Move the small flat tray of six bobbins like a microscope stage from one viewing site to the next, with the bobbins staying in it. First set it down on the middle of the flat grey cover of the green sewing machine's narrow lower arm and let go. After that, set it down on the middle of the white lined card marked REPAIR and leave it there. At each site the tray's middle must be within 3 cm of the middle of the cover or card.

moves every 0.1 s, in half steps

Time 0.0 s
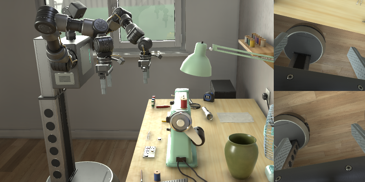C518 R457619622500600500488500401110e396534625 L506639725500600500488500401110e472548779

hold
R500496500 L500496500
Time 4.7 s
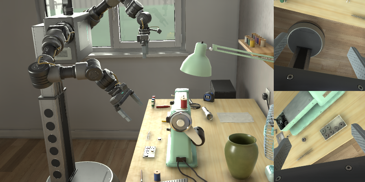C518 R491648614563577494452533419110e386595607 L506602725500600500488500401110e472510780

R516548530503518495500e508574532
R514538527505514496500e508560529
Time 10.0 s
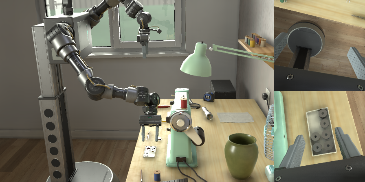C518 R506689621492577436401500513055e440625649 L506602725500600500488500401110e472510780

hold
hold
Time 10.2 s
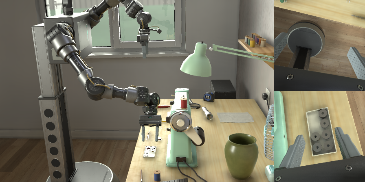C518 R506689621492576436401500513055e440625649 L506602726500600500488500401110e472510780

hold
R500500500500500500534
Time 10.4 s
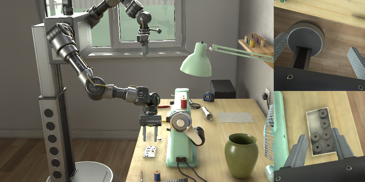C518 R506689621492577436401500513044e440625649 L506602726500600500488500401110e472510780

hold
hold
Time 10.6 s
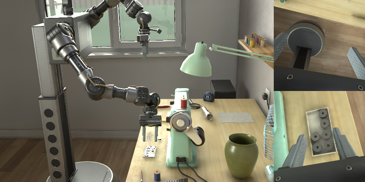C518 R506689621492577436401500513055e440625649 L506602726500600500488500401110e472510780

hold
hold
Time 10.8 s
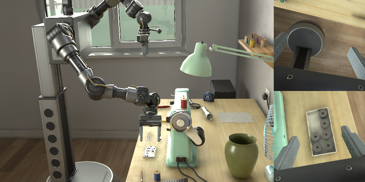C518 R506689621492577436401500513078e440625649 L506602726500600500488500401110e472510780

hold
hold
R501512502
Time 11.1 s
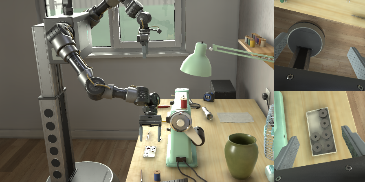C518 R506689621492577436401500513078e440625649 L506602726500600500488500401110e472510780

R502528503
R502542503500502500500
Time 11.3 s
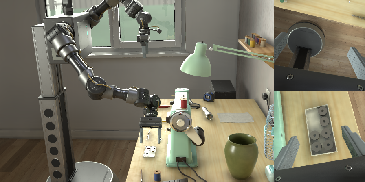C518 R506693621491576436401500513078e441625649 L506602726500600500488500401110e472510780

R502544503
R501538504
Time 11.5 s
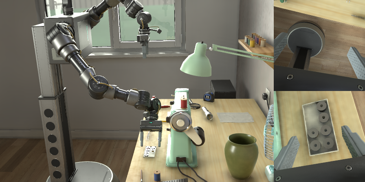C518 R506697621491576436401500514078e443624650 L506602726500600500488500401110e472510780

R501526502
R500514500
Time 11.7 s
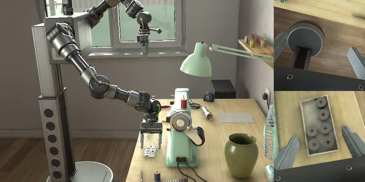C518 R506700621491576436401500514078e444624652 L506602726500600500488500401110e472510780

hold
hold
hold
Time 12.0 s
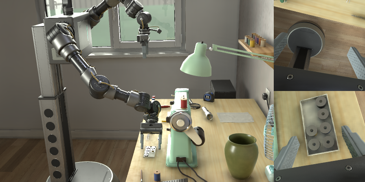C518 R506700621491577436401500514078e444624652 L506602726500600500488500401110e472510780

R500500500500500500466
hold
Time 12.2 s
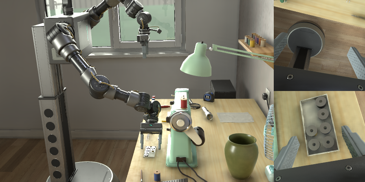C518 R506700621491577436401500514071e444624652 L506602726500600500488500401110e472510780

hold
hold
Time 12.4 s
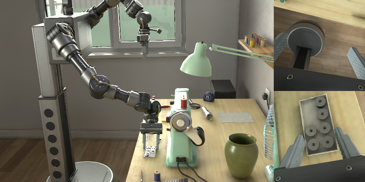C518 R506700621491577436401500514055e444624652 L506602726500600500488500401110e472510780

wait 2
R498498501
R498488501
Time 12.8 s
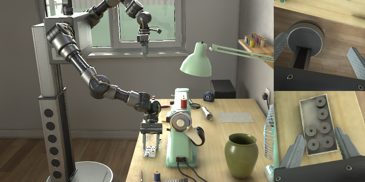C518 R506700621491577436401500514055e444624652 L506602726500600500488500401110e472510780

R499476498
R500460500
